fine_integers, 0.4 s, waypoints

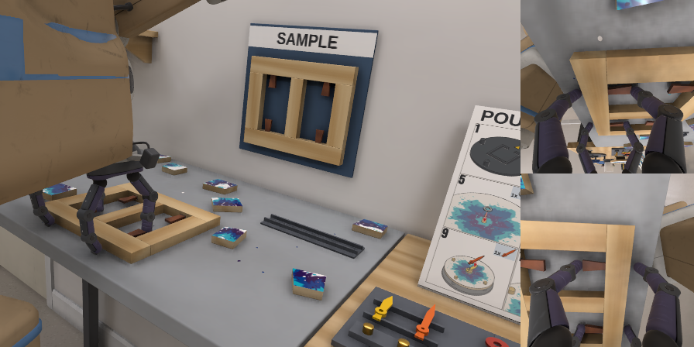R 275 -80 836, -6 -16 -98, -93 36 0, 78, tips 0 -46 146, 0 49 147. L 324 41 836, -12 -32 -94, 93 -36 0, 74, tips 0 44 146, 0 -47 147. Base. Camera -248 -392 1125, 94 19 -28, 22 -97 10
27528,-8036,83606,16957,-24677,1455,7767,0,-4572,14580,0,4855,14659,32374,4085,83630,24055,16428,-4258,7427,0,4366,14629,0,-4721,14650,0,0,0

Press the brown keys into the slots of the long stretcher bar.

27548,-8059,83571,16956,-24689,1488,7157,0,-4450,14579,0,4153,14651,32367,4087,83610,24054,16426,-4254,4964,0,3305,14538,0,-2287,14444,6,-16,5
